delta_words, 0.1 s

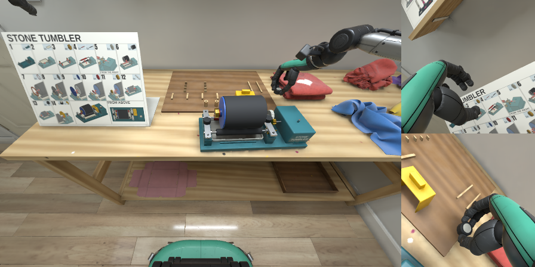R 312 290 477, -1 100 1, -29 -1 96, 20, tips 15 30 124, 24 66 125, 6 64 125, -10 42 56, -22 42 51. L -335 23 374, -9 87 48, 15 49 -86, 38, tips 15 -20 125, 24 -73 125, 6 -73 125, -10 -40 66, -21 -39 59. Base. Head 0 34. Camera 375, 0 76 65, 100 0 0

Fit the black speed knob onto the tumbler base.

R right 1 up 36 near 35 ccw 6 tipleft 1 close 15t501516495i499492498m501493497r500500500l500500500 L near 1 close 1t500500500i500500500m500500500r500500500l500500500 B500500500
